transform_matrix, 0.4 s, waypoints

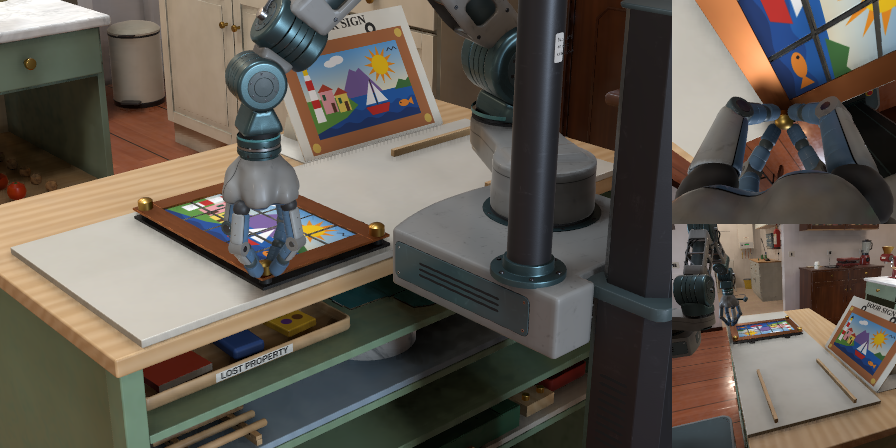R 329 269 849, 0 0 -100, -95 -31 0, 21, tips 0 -20 157, 21 0 157, 0 19 157, -19 0 156. Base. Camera -838 1086 1493, 72 -58 -38, -64 -77 -2
matrix: 0.307 -0.952 -0.004 0.329 -0.952 -0.307 0.000 0.269 -0.002 0.003 -1.000 0.849; gripper: 0.021; thumb: 0.000 -0.020 0.157; index: 0.021 0.000 0.157; middle: 0.000 0.019 0.157; ring: -0.019 0.000 0.156
base: 0.000 0.000 0.000

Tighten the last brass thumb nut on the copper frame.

matrix: -0.628 -0.778 0.000 0.329 -0.778 0.628 0.003 0.269 -0.003 0.002 -1.000 0.850; gripper: 0.005; thumb: 0.000 -0.011 0.153; index: 0.007 0.000 0.150; middle: 0.000 0.005 0.150; ring: -0.006 0.000 0.150
